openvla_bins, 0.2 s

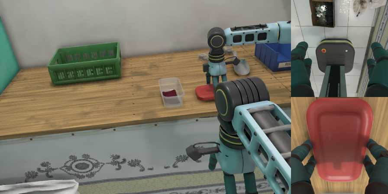R 294 -31 1067, 15 84 52, 8 52 -85, 91, tips 19 -53 131, 19 54 132, -19 54 132, -19 -53 132. L 177 190 542, 9 85 52, -7 -52 85, 112, tips 19 66 131, 19 -66 131, -19 -66 131, -19 66 131. Camera 581, -9 -85 -52

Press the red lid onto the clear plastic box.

126 112 119 128 128 128 172 128 128 128 128 128 128 128 128 128 128 128 128 128 128 128 128 128 128 255 128 128 128 128 128 128 128 128 128 128 128 128
